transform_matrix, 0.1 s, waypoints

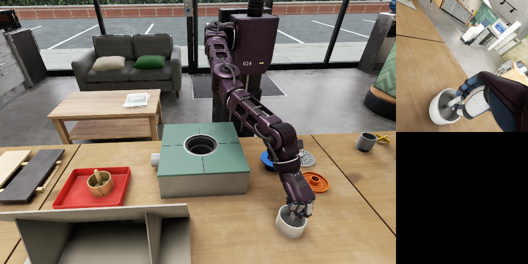R 696 -31 73, 0 0 -100, 93 37 0, 15, tips 13 25 104, 20 52 105, 5 54 105, -9 34 55, -18 33 50. Base. Camera 1027 -313 567, -82 6 -57, 8 100 -1
matrix: -0.374 0.927 0.000 0.696 0.927 0.374 -0.002 -0.031 -0.001 -0.001 -1.000 0.073; gripper: 0.015; thumb: 0.013 0.025 0.104; index: 0.020 0.052 0.105; middle: 0.005 0.054 0.105; ring: -0.009 0.034 0.055; little: -0.018 0.033 0.050
base: 0.000 0.000 0.000

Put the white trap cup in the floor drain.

matrix: -0.374 0.928 0.001 0.696 0.928 0.374 -0.004 -0.031 -0.004 0.000 -1.000 0.073; gripper: 0.006; thumb: 0.013 0.030 0.104; index: 0.020 0.045 0.105; middle: 0.005 0.048 0.105; ring: -0.009 0.034 0.056; little: -0.017 0.033 0.049
base: 0.000 0.001 0.000
